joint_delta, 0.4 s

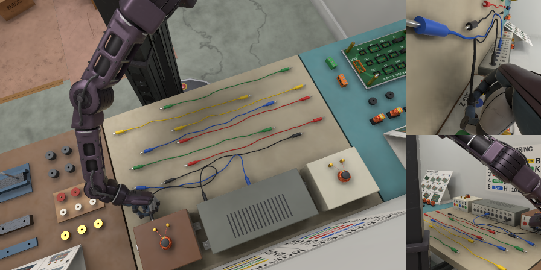R joints -48 38 37 45 -26 56 0, 78 -615 34, 45 -61 -65, 80 60 -1, 2, tips 15 28 91, 15 47 92, 6 37 53, -8 36 47, -18 35 43. Torso joints 789. Base. Camera 299 -653 965, -12 34 -93, 98 21 -5

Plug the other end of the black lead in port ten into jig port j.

R530521488452497519498498t502518490i504485489m500500500r500500500l500500500 B500500500
